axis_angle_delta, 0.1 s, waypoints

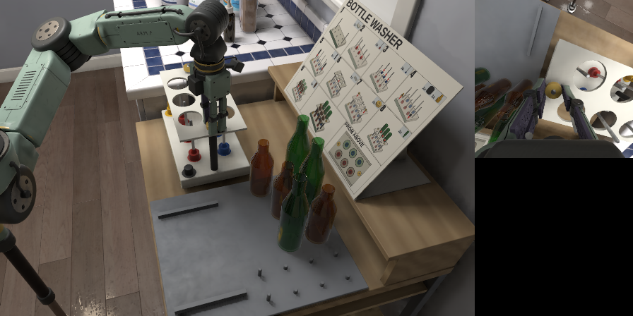R 668 140 995, 0 1 -100, -35 94 1, 30. Base. Camera 527 -566 1582, 20 68 -70, 96 -27 1

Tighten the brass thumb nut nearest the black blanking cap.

position: -0.1 -0.1 0.1; rotation: -0.50 -0.14 0.85 0.3; gripper: 3.7
base: 0.0 0.0 0.0
